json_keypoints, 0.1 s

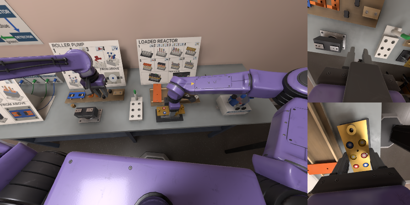R 408 -68 74, 0 0 -100, -99 -16 0, 58. L 425 308 161, 0 0 -100, 15 -99 0, 25. Base. Head 5 59. Camera 118 6 620, 52 5 -85, 9 -100 0
{"right": {"points": [408.7, -67.4, 194.1, 446.7, -61.5, 73.9, 369.7, -73.7, 74.2]}, "left": {"points": [425.1, 308.0, 281.5, 428.3, 285.9, 161.5, 421.3, 330.4, 161.5]}, "base": [0.0, 0.0, 0.000], "head": [0.088, 1.023]}

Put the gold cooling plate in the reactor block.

{"right": {"points": [408.7, -67.4, 188.0, 443.8, -61.9, 67.9, 372.9, -73.1, 68.1]}, "left": {"points": [425.1, 307.7, 281.7, 428.2, 285.6, 161.6, 421.3, 330.1, 161.7]}}
